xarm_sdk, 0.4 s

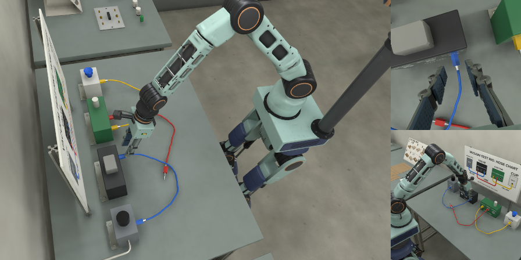R 638 26 109, 34 3 -94, 11 -99 1, 39. Camera 641 589 1061, -24 -52 -82, -96 24 13
arm.set_servo_cartesian([637.9, 26.1, 108.8, 179.7, -19.9, 6.5])
arm.set_gripper_position(237)

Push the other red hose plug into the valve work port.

arm.set_servo_cartesian([622.1, 28.0, 108.9, 179.4, -18.9, 12.2])
arm.set_gripper_position(225)
